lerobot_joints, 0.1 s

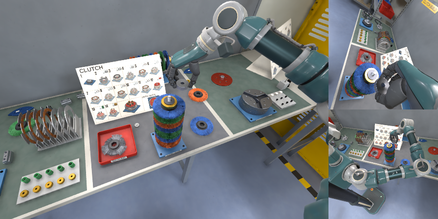R joints 87 47 -72 94 108 -76 -33, 537 -93 353, 0 -2 -100, 17 99 -2, 36, tips 14 20 124, 21 71 125, 4 71 126, -12 65 122, -28 68 109. Torso joints 821. Base. Head -3 49. Camera 133 -9 689, 66 -4 -75, -6 -100 0
{"j1.pos": 87.0, "j2.pos": 47.0, "j3.pos": -71.9, "j4.pos": 94.2, "j5.pos": 108.3, "j6.pos": -75.9, "j7.pos": -33.3, "grip.pos": 38, "thumb_x.pos": 14.2, "thumb_y.pos": 19.9, "thumb_z.pos": 124.1, "index_x.pos": 20.7, "index_y.pos": 71.4, "index_z.pos": 125.2, "middle_x.pos": 4.2, "middle_y.pos": 71.0, "middle_z.pos": 125.6, "ring_x.pos": -12.3, "ring_y.pos": 65.3, "ring_z.pos": 121.5, "little_x.pos": -27.8, "little_y.pos": 67.8, "little_z.pos": 109.3, "t1.pos": 820.6, "forward.pos": 0.0, "left.pos": 0.0, "turn_left.pos": 0.0, "pan.pos": -3.4, "tilt.pos": 48.6}

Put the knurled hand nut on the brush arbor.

{"j1.pos": 86.5, "j2.pos": 43.0, "j3.pos": -71.7, "j4.pos": 95.5, "j5.pos": 108.4, "j6.pos": -76.0, "j7.pos": -33.6, "grip.pos": 22, "thumb_x.pos": 16.4, "thumb_y.pos": 49.1, "thumb_z.pos": 115.2, "index_x.pos": 20.0, "index_y.pos": 54.6, "index_z.pos": 120.8, "middle_x.pos": 4.8, "middle_y.pos": 59.7, "middle_z.pos": 121.6, "ring_x.pos": -12.3, "ring_y.pos": 65.0, "ring_z.pos": 121.5, "little_x.pos": -27.6, "little_y.pos": 68.4, "little_z.pos": 109.3, "t1.pos": 820.6, "forward.pos": 0.0, "left.pos": 0.0, "turn_left.pos": 0.0, "pan.pos": -3.4, "tilt.pos": 48.6}
